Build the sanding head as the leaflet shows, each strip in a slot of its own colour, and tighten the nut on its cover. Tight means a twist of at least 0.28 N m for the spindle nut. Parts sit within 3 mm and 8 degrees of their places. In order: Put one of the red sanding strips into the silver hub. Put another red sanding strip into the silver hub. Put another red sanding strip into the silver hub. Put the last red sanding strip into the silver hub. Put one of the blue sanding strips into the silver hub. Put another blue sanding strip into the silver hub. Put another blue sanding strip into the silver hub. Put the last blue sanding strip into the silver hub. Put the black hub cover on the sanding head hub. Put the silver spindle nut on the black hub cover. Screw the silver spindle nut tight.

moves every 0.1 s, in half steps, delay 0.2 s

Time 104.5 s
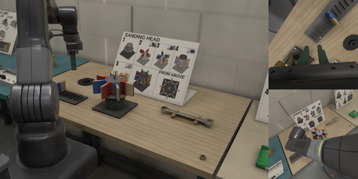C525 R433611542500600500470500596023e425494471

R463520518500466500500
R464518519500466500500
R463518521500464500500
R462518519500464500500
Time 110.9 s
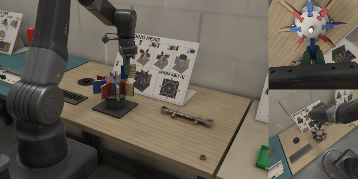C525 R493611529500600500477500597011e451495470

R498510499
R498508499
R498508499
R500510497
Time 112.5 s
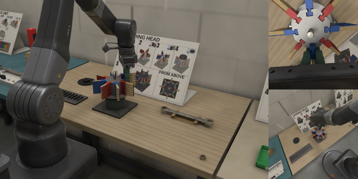C525 R493621528500600500477500597011e453499475

R500508497
R498508499
R498508499
R498506499
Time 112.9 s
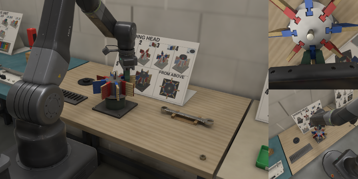C525 R493624528500600500477500597011e454500476

R500506497
R500504497
R498504499
R498502499
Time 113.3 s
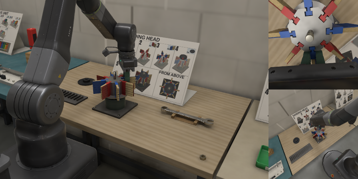C525 R493625528500600500477500597011e454500477

R500502497
R500504497
hold
R498498499
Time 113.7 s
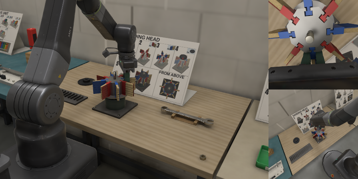C525 R493626528500600500477500597011e454500478

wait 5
R500500497500500500515
R500500497500500500512
hold
hold
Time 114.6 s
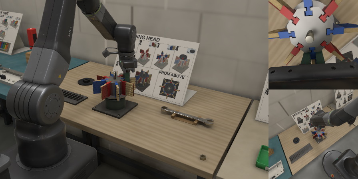C525 R493626529500600500477500597011e454501478

hold
hold
hold
R498498499
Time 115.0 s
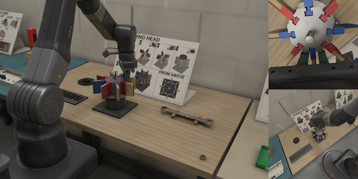C525 R493626528500600500477500597023e454501478

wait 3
R500478497
R500452497
R498428499
R495414504
R477422518
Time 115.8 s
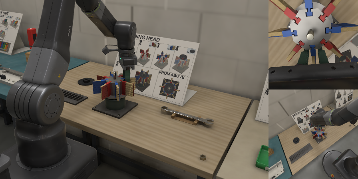C525 R493621528500600500477500597023e453499475

R457444536
R440472550500500500500
R429492558500500500538
R426504563
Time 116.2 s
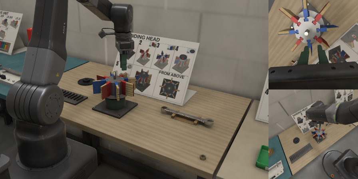C525 R489605533500600500477500597023e448494468

R426506563
R427504561502500501500
R427504561
R429508562
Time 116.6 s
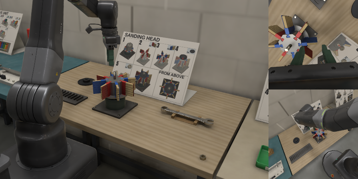C525 R473605547501600499477501597057e442497475

R432512565
R440522568
R449532572
R455538571
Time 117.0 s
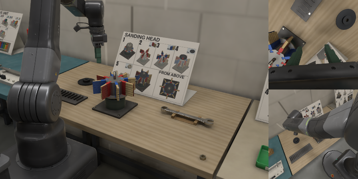C525 R457607562500600500477500597061e436502485

R456538572
R456540572
R457542570
R461548568
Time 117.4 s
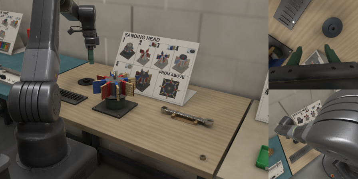C525 R447615578500600500477501597061e431513498

R465554563
R477562543
R491566520
R499556504
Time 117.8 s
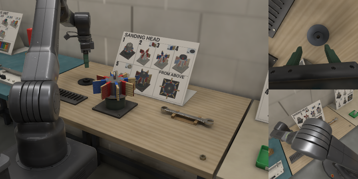C525 R437628595500600499477501597061e426531514

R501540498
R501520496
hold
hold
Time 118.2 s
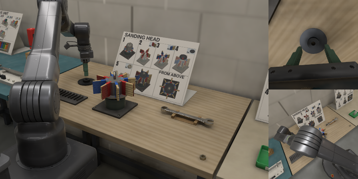C525 R437639597500600500477500597061e426535517

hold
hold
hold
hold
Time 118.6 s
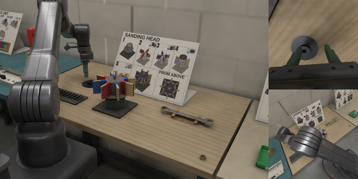C525 R437640597500600500477500597061e426536517

hold
R510498490
R520500482
R529500474
R535500468
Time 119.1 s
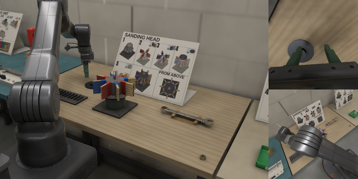C525 R438640596500600500477500597061e426535516

R538504463
R537508465
R525518476
R515528486
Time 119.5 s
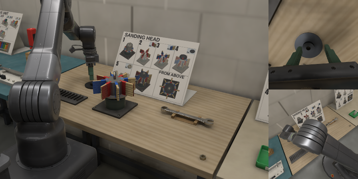C525 R446641589500600500477500597061e430531514

R506528492
R502520497
R500510497
hold
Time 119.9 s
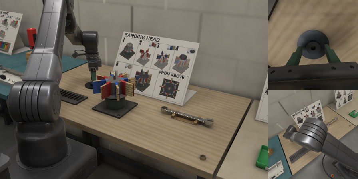C525 R448647586500600500477500597061e432531514

hold
hold
R501504498
R503510500
R503508500
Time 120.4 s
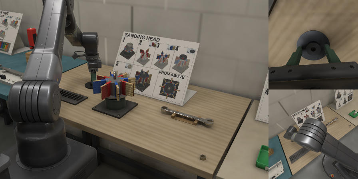C525 R448648586500600500477500597061e432532515

hold
hold
R500498497500500500460
R500498497500500500460
R501498498500500500460
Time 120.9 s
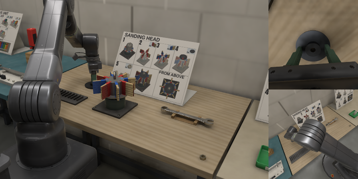C525 R448650587500600500477500597061e432533515

R502498497500500500460
R502498497500500500461
hold
hold
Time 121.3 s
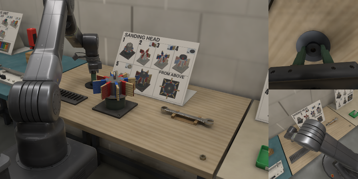C525 R449650586500600500477500597039e432533515

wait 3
R500478497
R500452497
R500424497
R500408497
R504402491
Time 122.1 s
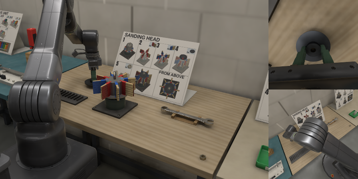C525 R448643586500600500477500597039e432531514

R511404481
R522414462
R529424445
R535430434
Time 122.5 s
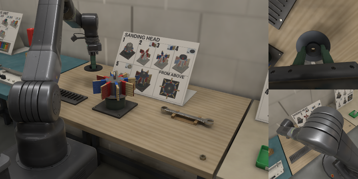C525 R450622584500600500477500597039e432520505

R536434432
R537438431
R539444427
R544458421
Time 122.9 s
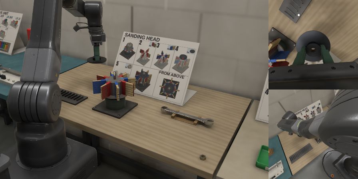C525 R457608570500600500477500597039e435507492

R548472416
R547486413
R545496412
R545498412
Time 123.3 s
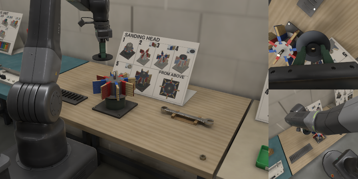C525 R467600552500600500477500597039e439498477

R546498415
R541502421
R536510432
R524520456
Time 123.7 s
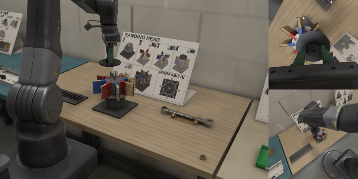C525 R477600533500600500477500597039e441492464

R509528480
R502520494
hold
hold
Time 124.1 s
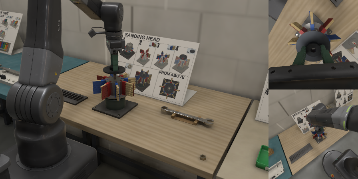C525 R481605525500600500477500597039e443491461

hold
hold
hold
R498498499
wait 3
R498500499
R498502499
R500504497
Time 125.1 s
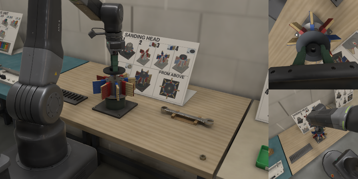C525 R481605525500600500477500597039e443491461

R500504497
R500504497
R500504500
R500506500
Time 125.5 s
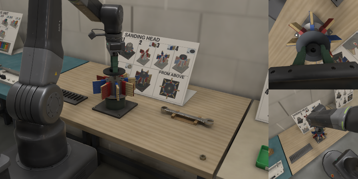C525 R481606525500600500477500597039e443491462

R500506497
R500506497
R500508497
R500510497
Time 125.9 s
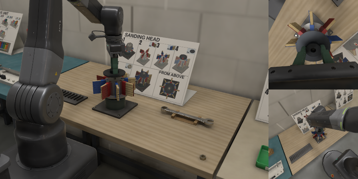C525 R481608525500600500477500597039e444492463

R498510499
R498510499
R500508497
R500510497
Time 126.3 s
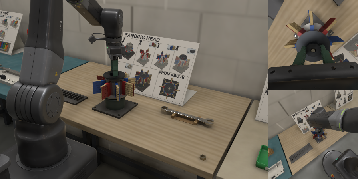C525 R481611525500600500477500597039e444492465

R498510499
R498508499
R500506497
R500504497
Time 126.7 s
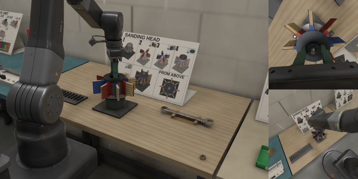C525 R481613526500600500477500597039e445493466

R498504499
R498504499
R500504497
R500504497
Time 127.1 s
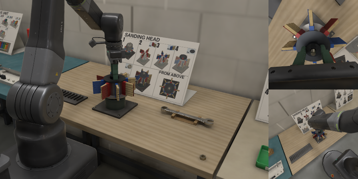C525 R481615526500600500477500597039e445493467

R498498499
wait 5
R500498497500500500514
R500498497500500500512
hold
hold
hold
hold
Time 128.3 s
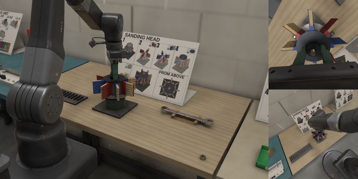C525 R481615525500600500477500597049e445493467

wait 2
R500478500
R501454498
R508432489502496501500
R519426477500490500500
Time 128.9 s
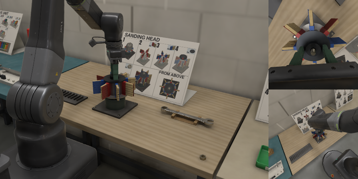C525 R481613526500600500477500597051e445493466

R538454453500478500500
R555490436500468500500
R563510429500464500500
R563514429500464500500
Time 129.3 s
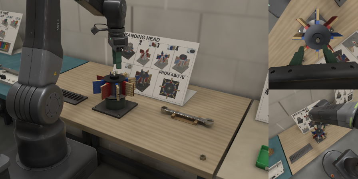C525 R487600518500600501465500594051e444489454

R564514428498464499500
R567512427498464499484
R564512428498464499500
R563512429500464497500
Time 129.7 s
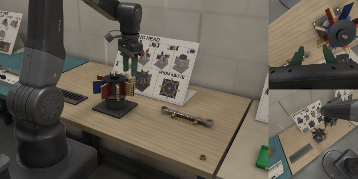C525 R499602505500600500443499582051e448488451

R563512429501464498500
R564514428500466500500
R565522429498468499500
R564530430498472499500
